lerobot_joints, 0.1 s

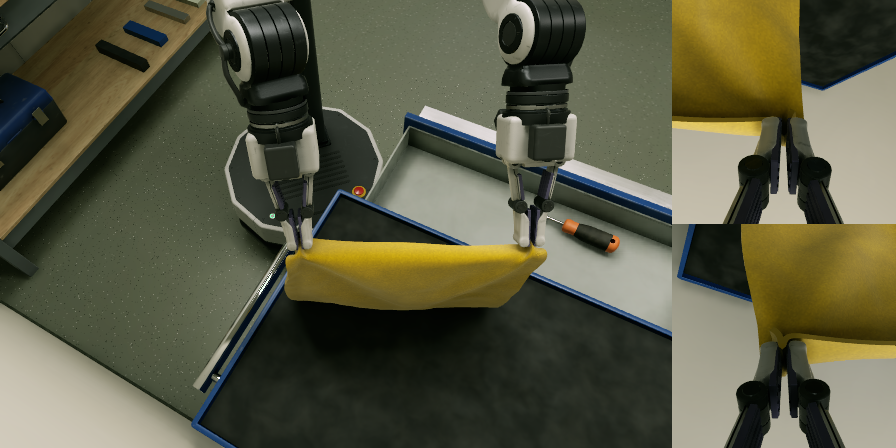R joints 132 -16 50 -3 -50 28, 793 -106 1222, 54 -9 -84, 20 98 2, 4. L joints 122 -5 38 15 -39 -17, 873 151 1221, 68 -19 -71, 26 97 -1, 3. Torso joints 700. Camera 1087 -117 1766, -47 9 -88, 28 96 -5
{"right_j1.pos": 131.7, "right_j2.pos": -15.5, "right_j3.pos": 49.8, "right_j4.pos": -3.2, "right_j5.pos": -49.9, "right_j6.pos": 27.8, "right_grip.pos": 4, "left_j1.pos": 122.2, "left_j2.pos": -5.1, "left_j3.pos": 38.5, "left_j4.pos": 15.5, "left_j5.pos": -39.4, "left_j6.pos": -17.5, "left_grip.pos": 3, "t1.pos": 699.7}

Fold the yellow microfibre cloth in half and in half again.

{"right_j1.pos": 130.8, "right_j2.pos": -15.8, "right_j3.pos": 48.6, "right_j4.pos": -5.9, "right_j5.pos": -50.2, "right_j6.pos": 29.2, "right_grip.pos": 0, "left_j1.pos": 121.6, "left_j2.pos": -5.3, "left_j3.pos": 37.9, "left_j4.pos": 15.3, "left_j5.pos": -38.2, "left_j6.pos": -17.1, "left_grip.pos": 0, "t1.pos": 699.8}
